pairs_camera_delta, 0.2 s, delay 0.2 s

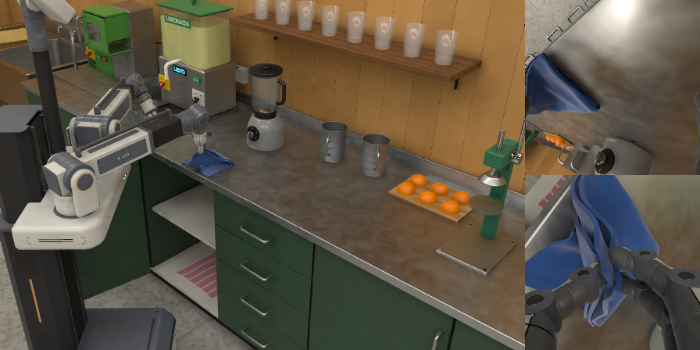R -255 -111 2389, -4 49 87, -5 -87 49, 0, tips 0 -9 147, 12 6 147, -12 7 147. L -445 -202 2568, 51 86 9, 1 -11 99, 126, tips 0 76 146, 12 -74 147, -12 -74 147. Camera 2073, 1 -87 -49

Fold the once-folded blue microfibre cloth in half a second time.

R: position x=-6 y=+33 z=+3 rotation rx=+5.0 ry=-0.6 rz=+0.3 thumb thumb_x=+0 thumb_y=+26 thumb_z=-15 index index_x=+0 index_y=-19 index_z=-10 middle middle_x=+0 middle_y=-21 middle_z=-10 | L: position x=+0 y=+0 z=+0 grip=-1 thumb thumb_x=+0 thumb_y=+0 thumb_z=+0 index index_x=+0 index_y=+0 index_z=+0 middle middle_x=+0 middle_y=+0 middle_z=+0
